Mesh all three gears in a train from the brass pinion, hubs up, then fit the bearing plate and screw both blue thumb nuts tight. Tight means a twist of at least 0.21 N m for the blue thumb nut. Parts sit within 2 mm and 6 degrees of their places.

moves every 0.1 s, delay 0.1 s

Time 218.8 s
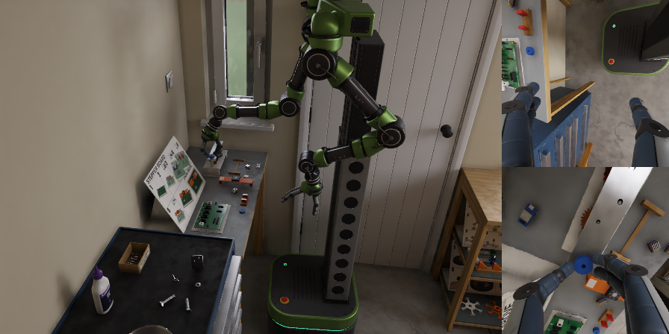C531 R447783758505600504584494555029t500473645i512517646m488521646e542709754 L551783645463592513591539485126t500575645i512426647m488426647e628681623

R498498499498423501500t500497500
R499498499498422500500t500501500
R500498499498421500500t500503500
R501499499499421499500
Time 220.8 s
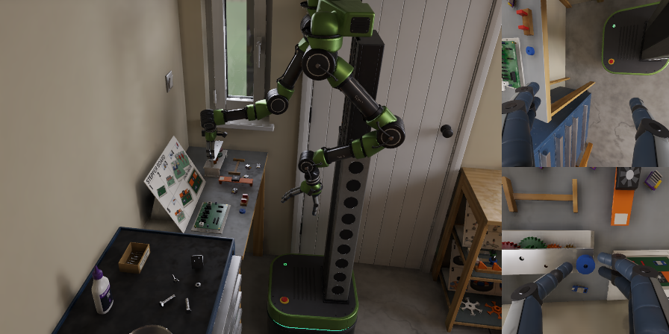C531 R446782758502600494507494400037t500472645i512526646m488526646e530705748 L551783645463592513591539485126t500575645i512426647m488426647e628681623

R499501501501422502500
R499501501501429503500
R498501502501440503500
R498500501500460503500
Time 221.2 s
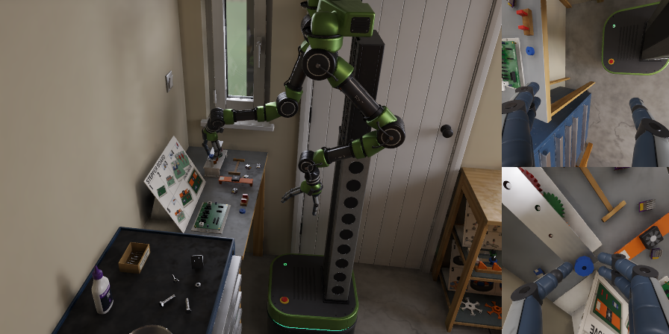C531 R447783758506600498585494447037t500472645i512526646m488526646e543710750 L551783645463592513591539485126t500575645i512426647m488426647e628681623

hold
hold
hold
hold
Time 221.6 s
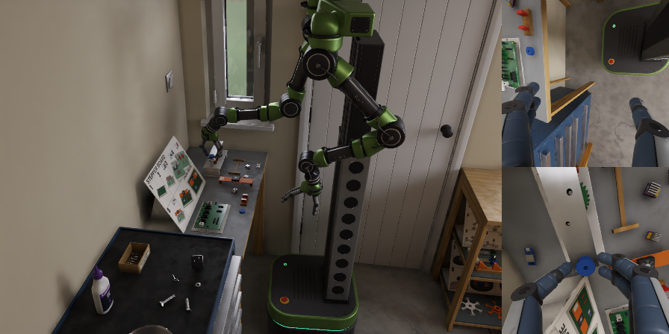C531 R446783758505600499595495471037t500472645i512526646m488526646e545710750 L551783645463592513591539485126t500575645i512426647m488426647e628681623

hold
R500500500t500504500i500497500m500496500
R500501499500502500500i500496500m500495500
R500500499500506500500t500504500
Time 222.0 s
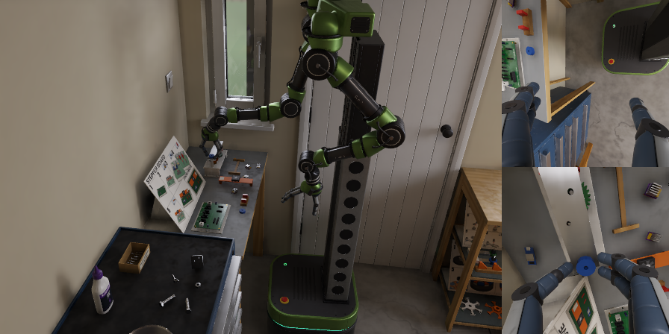C531 R446783758504600499596496471033t500474645i512525646m488525646e545710750 L551783645463592513591539485126t500575645i512426647m488426647e628681623

R500500500500513500500t500504500i500496500m500495500
R501500501500525500500t500504500i500496500m500495500
R501500501500538500500t500504500i500496500m500495500
R501500500500553500500t500504500i500496500m500501500
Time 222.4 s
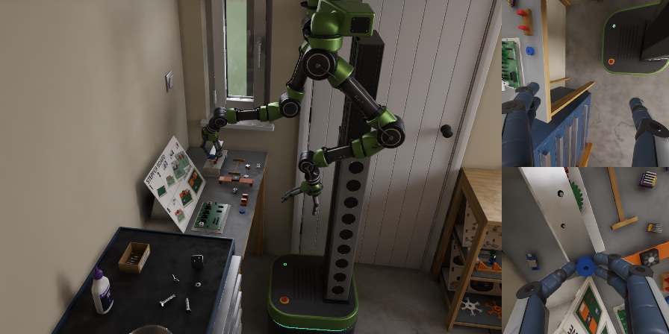C531 R446784758504600498586495450023t500479645i512520646m488519647e543710750 L551783645463592513591539485126t500575645i512426647m488426647e628681623

R500500501500565500500t500499500i500496500m500501500
R500500501501573500500i500496501
R500500501501576500500t500503499i500499500m500497499
R500499501502577500500t500509498i500498499m500494499
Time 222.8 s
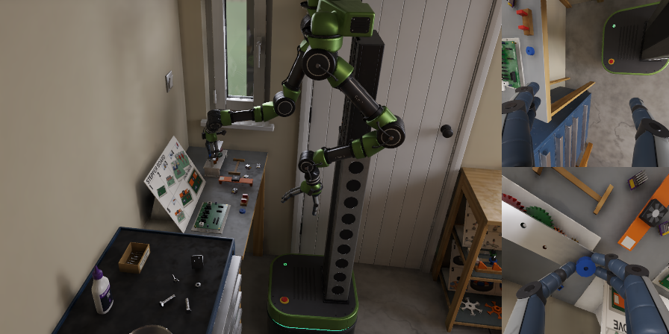C531 R446784758502600495539494408024t500478646i512517647m488520647e537708748 L551783645463592513591539485126t500575645i512426647m488426647e627681623

R501499501502578500500t500512496i500494497m500491497
R502498500501578500500i500493497
R502498500501578499500t500510496i500492497m500491497
R501498500500578499500t500510497
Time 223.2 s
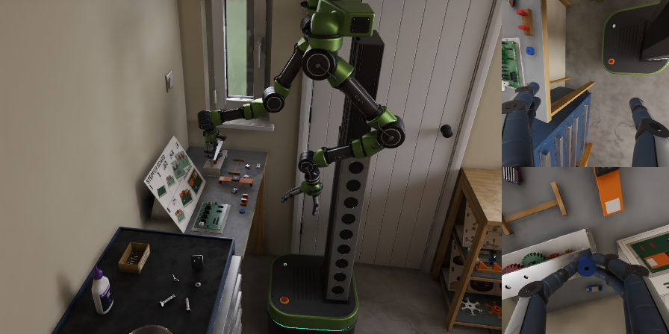C531 R446784758497600496456495410019t500482645i512517646m488518646e524702748 L551783645463592513591539485126t500575645i512426647m488426647e628681623

R501498500500578499500
R500498500499578499500
R500498500499578499500
R500498500499578499500
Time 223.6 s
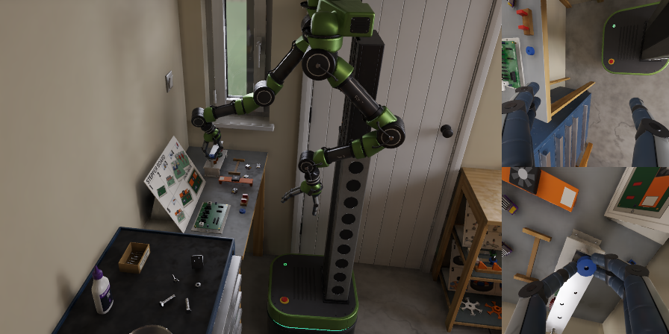C531 R446784757495600500401495485018t500481645i512516646m488517646e511694752 L551783645463592513591539485126t500575645i512426647m488426647e628681623

R500498500499578500500
R500499500499578500500
R499499500498579501500
R499499500498579501500
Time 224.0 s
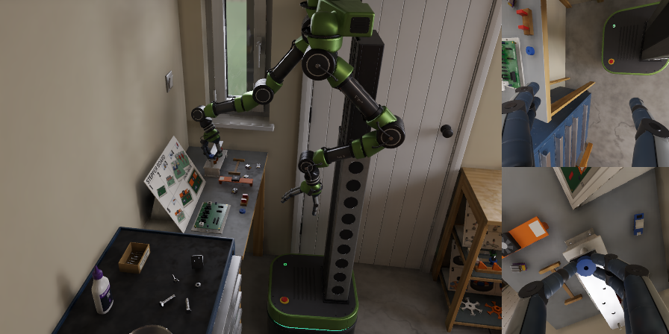C531 R446784757497600505424494564018t500481645i512516646m488517646e514696756 L551783645463592513591539485126t500575645i512426647m488426647e628681623

R499498500498579501500
R500498500498579501500
R500498500499579502500
R500498500499579502500
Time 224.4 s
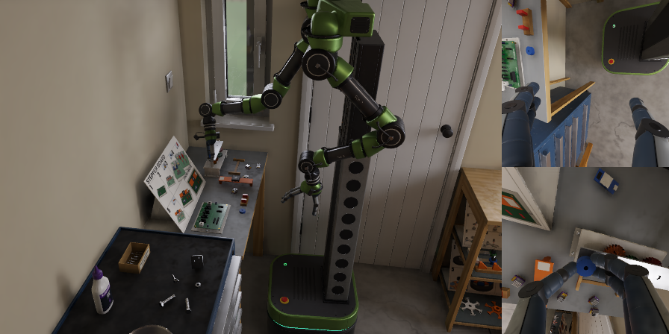C531 R446784757501600506488494599018t500481645i512516646m488517646e523701757 L551783645463592513591539485126t500575645i512426647m488426647e628681623

R500498500499579502500
R500499501499578503500
R500499501500577503500
R500498501500570503500
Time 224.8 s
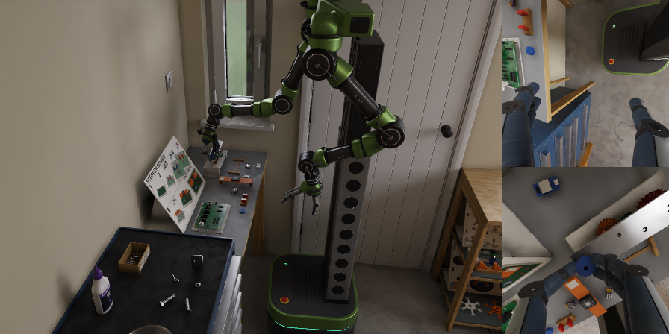C531 R446784757506600504575493566018t500481645i512516646m488516646e539708754 L551783645463592513591539485126t500575645i512426647m488426647e627681623

R500498501500559503500t500511496i500495498m500494498
R500498501500540503500
hold
hold
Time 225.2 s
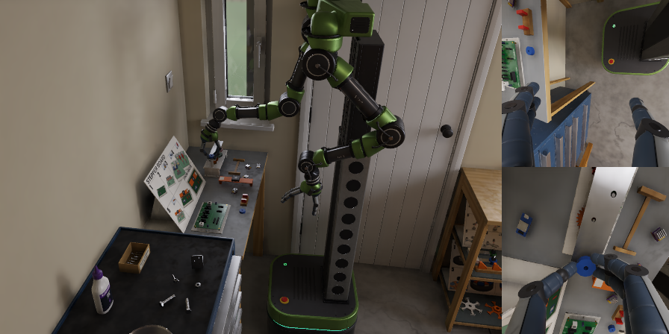C531 R445784757506600501597494522018t500481645i512516646m488517646e544710752 L551783645463592513591539485126t500575645i512426647m488426647e627681623

hold
hold
hold
Rt500508497i500496499m500495498
R500498500500497501500t500503499i500498499m500498499
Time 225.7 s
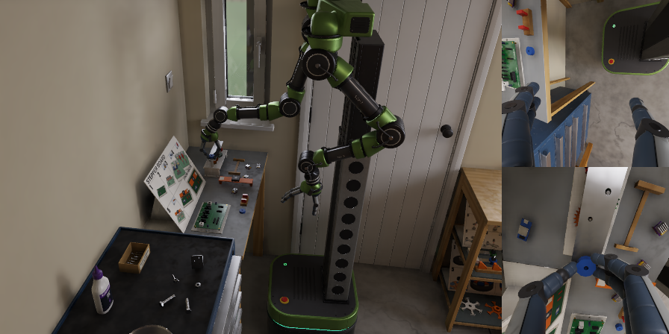C531 R445784757505600501598495517019t500481645i512516646m488517646e544710752 L551783645463592513591539485126t500575645i512426647m488426647e628681623

R500497500500492501500t500499500i500501500m500501500
R500496500500480501500t500498500i500502500m500502500
R500494500500466500500t500497500i500503500m500503500
R501495500500449500500t500496500i500504500m500504500
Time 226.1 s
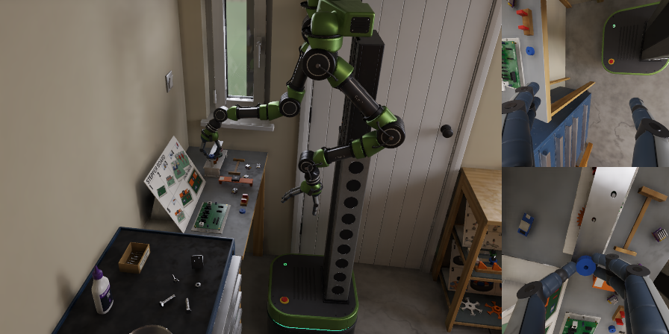C531 R446783757504600502594495534024t500478645i512518646m488519646e544710752 L551783645463592513591539485126t500575645i512426647m488426647e628681623

R501497499500436500500t500493500i500507500m500507500
R501498499499427500500i500506500
R499498499499423500500t500497500i500505500
R499497500498421500500
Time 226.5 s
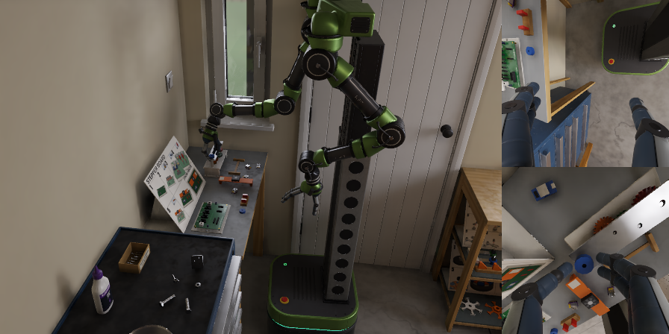C531 R446783757503600506546494589037t500472645i512525646m488526646e536707755 L551783645463592513591539485126t500575645i512426647m488426647e628681623

R500497500498421500500t500501500
R501498500499421499500
R502499499499421499500
R503499499499421498500
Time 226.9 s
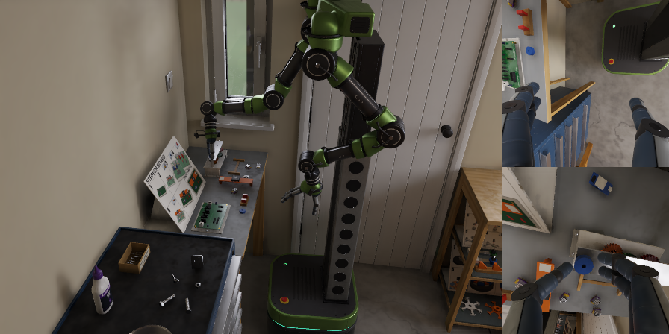C531 R446783758497600506472494596037t500472645i512526646m488526646e526703757 L551783645463592513591539485126t500575645i512426647m488426647e628681623

R502498499500421498500
R502498500500422498500
R502498500501422498500
R502499500501422498500
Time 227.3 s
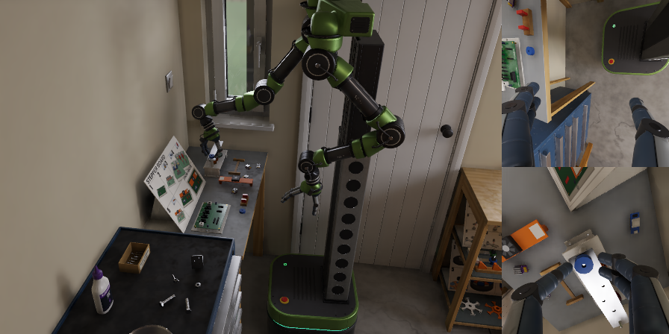C531 R446783757494600501405494530037t500473645i512526646m488526646e512695755 L551783645463592513591539485126t500575645i512426647m488426647e628681623

R502499501501421499500
R502499501501421499500
R502499501501421499500
R501499501502421500500
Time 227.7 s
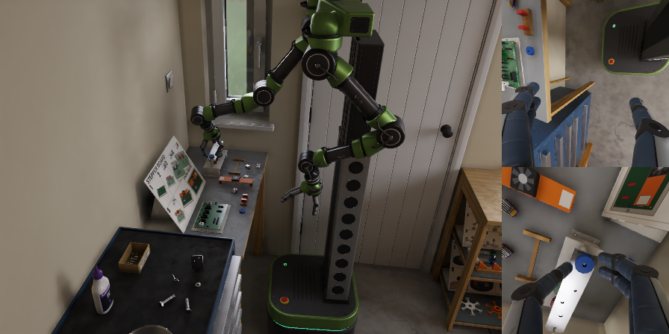C531 R446783758495600497410494457037t500473645i512526646m488526646e513695751 L551783645463592513591539485126t500575645i512426647m488426647e628681623

R501499501502421500500
R501499501502421500500
R501499500502421500500
R501500500502421501500
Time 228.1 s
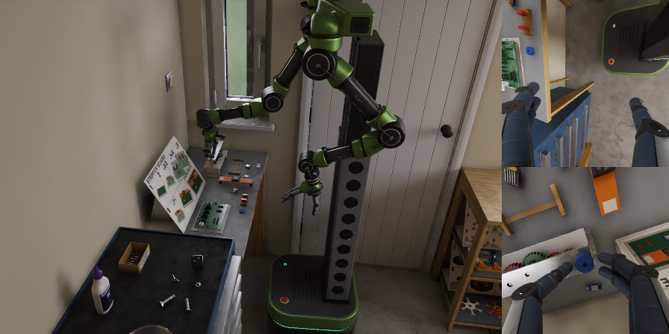C531 R446783758499600494475494403037t500473645i512526646m488526646e523702748 L551783645463592513591539485126t500575645i512426647m488426647e628681623

R501500501501420501500
R501501501501420501500
R501502501501422502500
R500502501500430503500
